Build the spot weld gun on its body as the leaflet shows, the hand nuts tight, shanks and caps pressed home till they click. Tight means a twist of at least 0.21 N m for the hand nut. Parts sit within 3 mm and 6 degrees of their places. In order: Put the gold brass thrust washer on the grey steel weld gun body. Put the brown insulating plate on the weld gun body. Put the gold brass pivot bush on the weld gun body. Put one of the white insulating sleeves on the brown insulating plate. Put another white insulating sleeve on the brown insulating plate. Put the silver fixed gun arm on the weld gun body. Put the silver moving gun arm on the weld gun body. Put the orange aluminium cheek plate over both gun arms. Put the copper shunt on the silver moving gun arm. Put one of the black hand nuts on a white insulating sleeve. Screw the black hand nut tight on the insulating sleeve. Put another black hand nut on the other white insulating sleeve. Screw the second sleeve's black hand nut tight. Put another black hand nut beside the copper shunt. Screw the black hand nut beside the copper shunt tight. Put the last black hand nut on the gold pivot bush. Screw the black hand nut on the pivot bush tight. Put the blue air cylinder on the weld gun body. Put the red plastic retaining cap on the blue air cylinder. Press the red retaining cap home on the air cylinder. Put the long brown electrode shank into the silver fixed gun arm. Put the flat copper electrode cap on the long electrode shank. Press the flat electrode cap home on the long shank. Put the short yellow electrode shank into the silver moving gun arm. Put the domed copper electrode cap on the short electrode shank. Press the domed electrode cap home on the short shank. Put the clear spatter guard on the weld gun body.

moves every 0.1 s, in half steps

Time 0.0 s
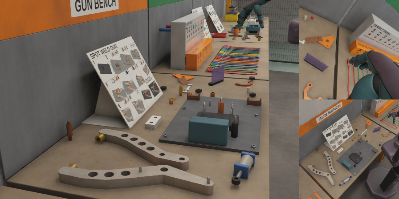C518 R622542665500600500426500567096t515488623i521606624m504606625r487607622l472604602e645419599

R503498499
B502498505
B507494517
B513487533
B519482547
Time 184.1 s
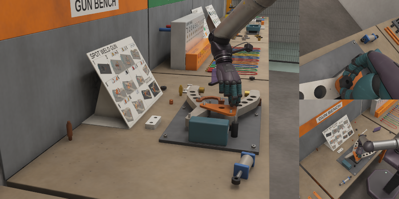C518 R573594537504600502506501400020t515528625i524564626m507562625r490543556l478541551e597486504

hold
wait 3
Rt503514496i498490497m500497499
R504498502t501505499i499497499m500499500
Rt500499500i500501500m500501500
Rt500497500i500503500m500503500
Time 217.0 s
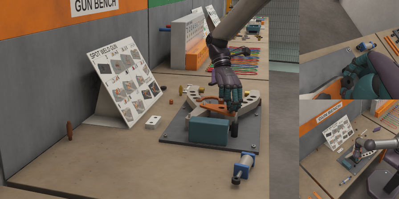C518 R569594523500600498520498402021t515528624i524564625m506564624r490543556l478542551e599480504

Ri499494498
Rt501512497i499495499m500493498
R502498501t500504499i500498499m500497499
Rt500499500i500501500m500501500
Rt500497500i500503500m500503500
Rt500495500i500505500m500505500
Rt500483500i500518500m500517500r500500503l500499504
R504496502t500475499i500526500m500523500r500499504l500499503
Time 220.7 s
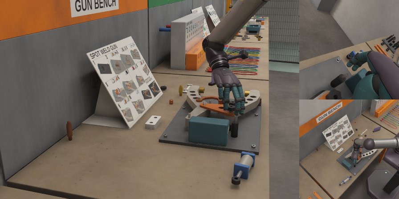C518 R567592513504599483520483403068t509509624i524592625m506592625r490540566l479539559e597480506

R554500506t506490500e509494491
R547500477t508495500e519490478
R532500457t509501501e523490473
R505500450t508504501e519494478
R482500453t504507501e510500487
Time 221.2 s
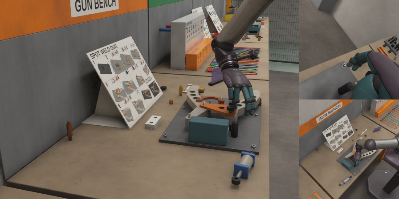C518 R575592511504599484519483403085t519493623i524592625m506592625r490540566l479539559e600478503

R460500471t499509501e497508501
R450498495t495509501e489512510
R454498525t493504500
R468500547t490498500
R495502557t488492499
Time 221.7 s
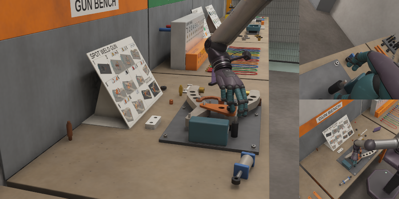C518 R568591509504599483519483403062t520515625i524593625m506592625r490540566l479539559e598479505

R521502555t490485499
R545502537500500500500t497481499
R556502512t504483499
R549500478t508490500
R533500455t509496500
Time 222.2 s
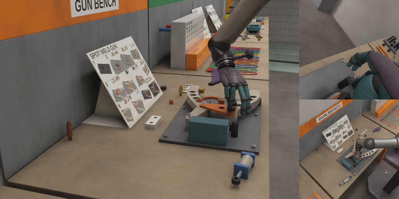C518 R574592515503599483519483403083t510494623i524592625m506592625r490540566l479539559e598479506

R503500449t506501501e520498474
R479500454t504506501
R459500473t500509501
R450500495t494510501
R453500523t488508501
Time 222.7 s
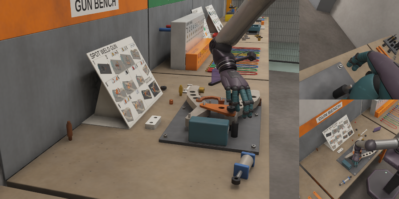C518 R572592507504599483518483403075t529502624i524592625m506592625r490540566l479539559e600479503

R465500546t485501501
R492502558t487493500
R521502557t490486499
R545502537t497483499
R555500509t503486499e511496485
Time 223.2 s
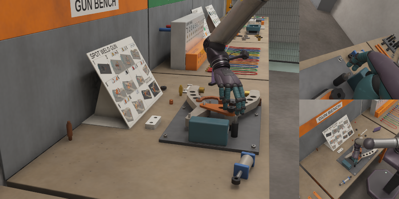C518 R569592515503599483519483403072t506506624i524592625m506592625r490540566l479539559e596480507

R549500478t507492499
R530500456t508498500
R503500449t508503501
R480498452t504507501
R459498473t499509501
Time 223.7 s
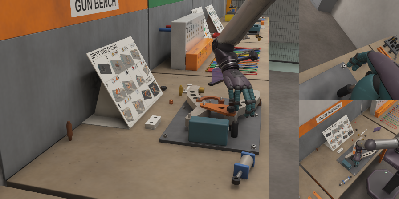C518 R575592509504599484519483403084t522493623i524592625m506592625r490540566l479539559e600478503

R449498497t494509501
R452500525t492505500
R466502548t489498500
R494502558t488492499
R517502560t492486499e487510514
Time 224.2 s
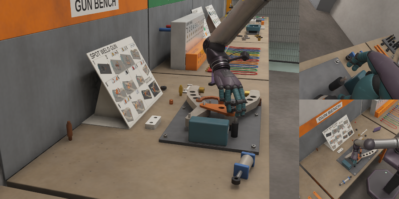C518 R567592511503599483519483403064t511514624i524592625m506592625r490540566l479539559e597480506

R524502554508500501500t499484499
R517502545516500503500t504487499
R505498537524500506500t505494500
R499494532528500506500t505501501
R496494524524500506500t504504501
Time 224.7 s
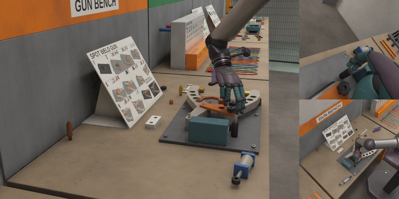C518 R570593520502600492520492402081t512496623i524592625m506592625r490540566l479539559e598479504

hold
Rt501503500
hold
hold
hold
R504504502500488500500t500508500i500494500m500494500
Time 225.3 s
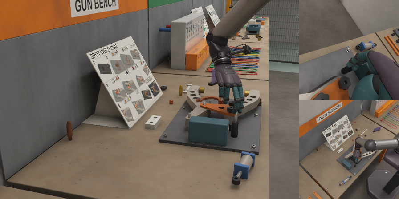C518 R569592523500600500520500402076t515502624i524592625m506592625r490540566l479539559e600478502

R504508500500476500500t500514500i500488500m500488500
R503512499500466500500t500514500i500488500m500488500
R503512499500464500500t500511500i500488500m500488500
R502510501500474500500t500502500i500499500m500499500
Rt500508499i499497499m500497499r500501498l500501499
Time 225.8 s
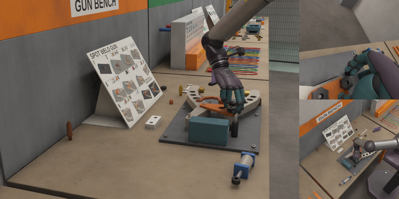C518 R569594522500600500538500408045t515517624i524577625m506577625r490540566l479539559e600482502

R502500501500494500500t500498500i500499500m500500501r499500500l500501500
Rt500504500i500495500m500495500r500500499
Rt500499501m500497501r500500501l500500501
Rt500506500i500498500m500498499
Rt500503500i500495500m500495500
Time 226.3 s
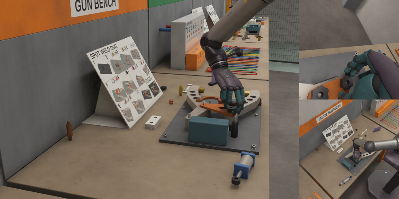C518 R569594522500600500541500409039t515520624i524574625m506574625r490540566l479539559e600482502

Rt500504500m500495500
Rt500503500i500495500
Rt500503500i500495500m500495500
R504500502t500504500i500495500m500495500
Ri500495500m500495500
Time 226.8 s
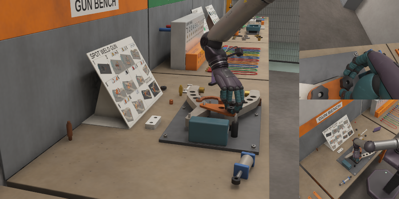C518 R569594522500600500541500409026t515525624i524567625m506567625r490540566l479539560e600482502

Rt500504500i500495500m500495500
Rt500499500i499500500m500495500
Rt501508498i499496499m500497498
Rt502521494i499491497m500492496r500500497l500500498
Rt503530489i498486495m499488494l501500497
Rt502523492i499489496m499490495r500500497
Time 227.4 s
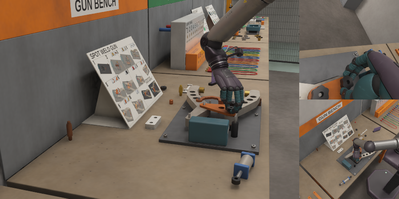C518 R569595523500600500540500409021t515528624i524564625m506564625r490540564l479539558e599482502

R504498502500504500500t502523492i498487496m499489495r500500497l501501497
R502498501500522500500t503523492r500500497
R502498501500542500500t503524492m500489496l500500498
R502498501500560500500t504525492i498487496m500488496r500500497l500500498e503482503
R502498501498566499500t504526491i498486495l500500498
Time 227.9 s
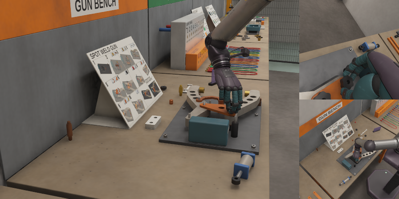C518 R569595523500600500519500402020t514528624i524564625m506563625r490540559l479540554e599480503

R502498501500570500500m500488495r500501497l500501498
R504498502500570500500t504527490l500501498
R504498502499572502500t505529489i498485495m500487494
R504498502499570502500r499501499e514472493
R504498502500570500500t505530489i497484495m500486494l500501499
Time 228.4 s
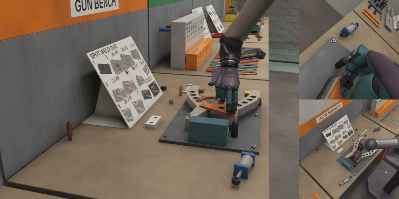C518 R569595523500600500475500403020t514528624i525563625m506563625r490541557l478541552e601475503

R504498502500570500500t506532487i497484494m499485493r499501499
R504498502500570500500r500501499e519476487
R504498502500572500500i497484494
R504498502500572500500
R504498502500570500500e531480474
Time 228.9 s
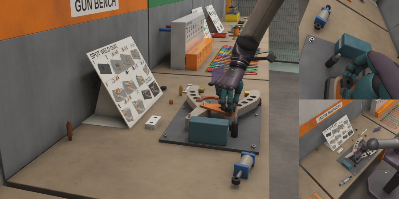C518 R569595523500600500429500430020t514528624i524563625m505562625r490542556l478542551e604470501

R504498502500570500500
R504498502500570500500
R504498502500570500500
R502498501502570501500e547486462
R502498501502570501500
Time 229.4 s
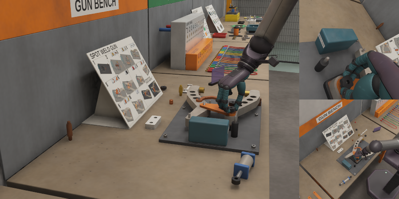C518 R569595523500600500404500472019t515528624i524564625m505562625r490542556l478542551e611467496

R503498499502572501500
R502498501500572500500
R502498501500572500500
R502498501500570500500
R502498501500570500500
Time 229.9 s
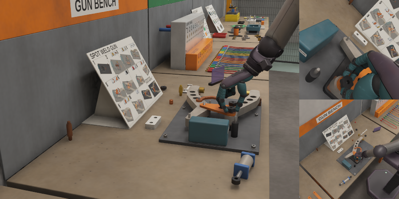C518 R569595523500600500402500520019t514528624i524563625m505562625r490542556l478542551e622466488

R502498501500570500500
R502498501500572500500
R502498501500572500500
R502498501500572500500
R503498499500570500500t509533487i497483494r500501500
